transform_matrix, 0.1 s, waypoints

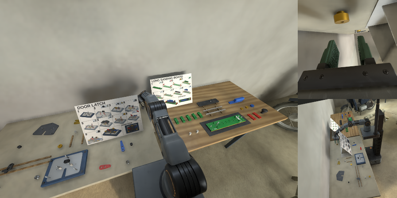R 689 162 925, 7 82 -57, -100 8 0, 42. Base. Camera 20 145 1615, 71 -19 -68, -26 -97 0
matrix: -0.051 -0.997 0.066 0.689 -0.566 0.083 0.820 0.162 -0.823 0.004 -0.568 0.925; gripper: 0.042
base: 0.000 0.000 0.000

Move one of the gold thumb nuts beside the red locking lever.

matrix: -0.051 -0.996 0.067 0.690 -0.567 0.084 0.819 0.163 -0.822 0.004 -0.569 0.921
base: 0.001 0.000 0.000
